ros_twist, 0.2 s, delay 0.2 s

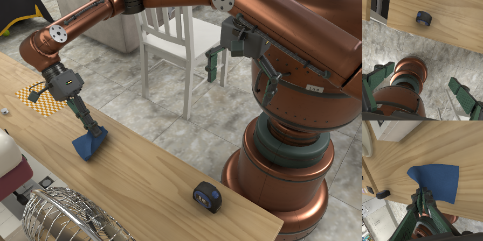R 638 -406 814, 2 61 -79, -3 -79 -61, 2. L 426 -75 984, 0 0 -100, 0 -100 0, 138. Camera 971 173 1466, -56 -43 -71, -61 80 -1

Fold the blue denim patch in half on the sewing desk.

right_twist: {linear: {x: 0.000, y: 0.000, z: 0.000}, angular: {x: 0.00, y: 0.00, z: 0.00}}
right_gripper: {position: 0.000}
left_twist: {linear: {x: 0.000, y: 0.000, z: 0.000}, angular: {x: 0.00, y: 0.00, z: 0.00}}
left_gripper: {position: 0.138}
